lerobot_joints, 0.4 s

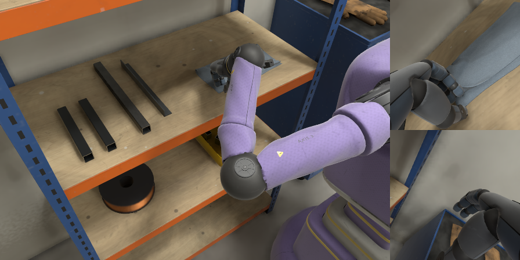R joints 128 24 -78 77 -102 100 -122, 583 -143 1241, 0 0 -100, 99 -14 0, 83, tips 17 -11 104, 26 92 107, 7 92 107. L joints 40 76 -21 130 59 -74 44, 476 354 975, 9 -1 -100, -100 5 -9, 15, tips 17 -25 105, 26 -55 107, 7 -55 107. Torso joints 276. Camera -102 840 1596, 56 -38 -74, -55 -83 0
{"right_j1.pos": 127.7, "right_j2.pos": 23.9, "right_j3.pos": -77.9, "right_j4.pos": 77.1, "right_j5.pos": -102.3, "right_j6.pos": 100.5, "right_j7.pos": -121.8, "right_grip.pos": 100, "right_thumb_x.pos": 16.7, "right_thumb_y.pos": -10.8, "right_thumb_z.pos": 104.2, "right_index_x.pos": 26.3, "right_index_y.pos": 91.8, "right_index_z.pos": 106.6, "right_middle_x.pos": 7.2, "right_middle_y.pos": 91.8, "right_middle_z.pos": 106.6, "left_j1.pos": 39.9, "left_j2.pos": 76.3, "left_j3.pos": -21.4, "left_j4.pos": 130.2, "left_j5.pos": 58.8, "left_j6.pos": -74.0, "left_j7.pos": 43.5, "left_grip.pos": 18, "left_thumb_x.pos": 16.9, "left_thumb_y.pos": -24.8, "left_thumb_z.pos": 105.5, "left_index_x.pos": 26.3, "left_index_y.pos": -55.0, "left_index_z.pos": 106.7, "left_middle_x.pos": 7.2, "left_middle_y.pos": -55.0, "left_middle_z.pos": 106.7, "t1.pos": 275.9}

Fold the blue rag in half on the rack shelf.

{"right_j1.pos": 127.7, "right_j2.pos": 23.9, "right_j3.pos": -77.9, "right_j4.pos": 77.0, "right_j5.pos": -102.4, "right_j6.pos": 100.4, "right_j7.pos": -121.9, "right_grip.pos": 100, "right_thumb_x.pos": 16.7, "right_thumb_y.pos": -10.8, "right_thumb_z.pos": 104.2, "right_index_x.pos": 26.3, "right_index_y.pos": 91.7, "right_index_z.pos": 106.6, "right_middle_x.pos": 7.2, "right_middle_y.pos": 91.7, "right_middle_z.pos": 106.6, "left_j1.pos": 44.8, "left_j2.pos": 77.4, "left_j3.pos": -18.7, "left_j4.pos": 131.3, "left_j5.pos": 65.1, "left_j6.pos": -79.1, "left_j7.pos": 42.8, "left_grip.pos": 30, "left_thumb_x.pos": 16.9, "left_thumb_y.pos": -20.4, "left_thumb_z.pos": 105.5, "left_index_x.pos": 26.3, "left_index_y.pos": -60.6, "left_index_z.pos": 106.7, "left_middle_x.pos": 7.2, "left_middle_y.pos": -60.6, "left_middle_z.pos": 106.7, "t1.pos": 275.8}
